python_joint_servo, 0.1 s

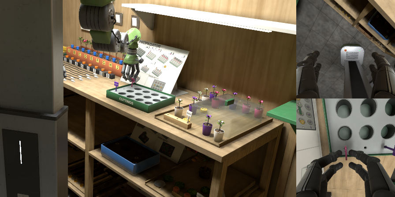R joints 2 48 18 28 141 116 -10, 681 -225 921, -1 0 -100, -85 52 0, 15, tips 18 -16 146, 18 16 146, -18 16 146, -18 -15 146. L joints -13 -52 94 77 106 163 -151, 366 131 987, 0 0 -100, 0 -100 0, 126, tips 18 74 147, 18 -74 147, -18 -74 147, -18 74 147. Torso joints 747. Base. Camera -1182 -587 1473, 94 12 -33, 16 -98 8
right.servo_j([0.043, 0.842, 0.313, 0.491, 2.461, 2.025, -0.169])
right.gripper.move(0.015)
right.move_thumb(0.018, -0.016, 0.146)
right.move_index(0.018, 0.016, 0.146)
right.move_middle(-0.018, 0.016, 0.146)
right.move_ring(-0.018, -0.015, 0.146)
left.servo_j([-0.229, -0.916, 1.633, 1.342, 1.854, 2.852, -2.629])
left.gripper.move(0.126)
left.move_thumb(0.018, 0.074, 0.147)
left.move_index(0.018, -0.074, 0.147)
left.move_middle(-0.018, -0.074, 0.147)
left.move_ring(-0.018, 0.074, 0.147)
torso.move(0.747)
base.move(0.000, 0.000, 0.000)

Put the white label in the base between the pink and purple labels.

right.servo_j([0.042, 0.841, 0.326, 0.491, 2.453, 2.041, -0.176])
right.gripper.move(0.016)
right.move_index(0.018, 0.016, 0.147)
right.move_ring(-0.018, -0.016, 0.146)
